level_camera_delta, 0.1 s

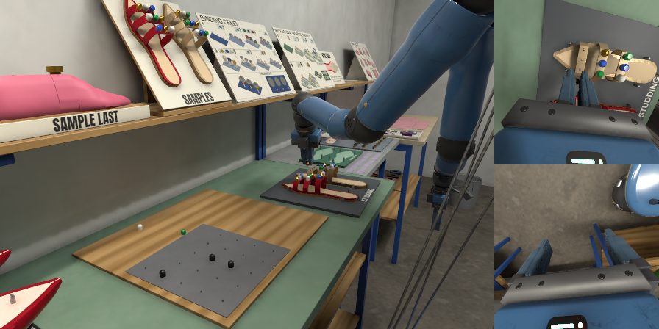R 745 597 1224, 0 100 0, -53 0 -85, 94. L 218 331 1178, 16 94 30, 88 1 -48, 11. Base. Camera 1243, 0 28 96, 100 0 0

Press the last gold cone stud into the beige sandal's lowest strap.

R500500500 L514509513500502500489 B500500500
